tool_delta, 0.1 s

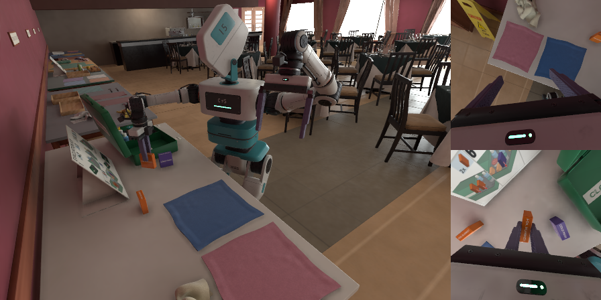R -397 572 1008, 0 100 -1, 24 1 97, 23. L 158 312 692, -15 95 -27, -88 0 48, 128. Base. Camera 1500, -2 48 88, 100 3 0

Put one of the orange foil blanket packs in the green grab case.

R513530469499500493496 L500500500 B500500500
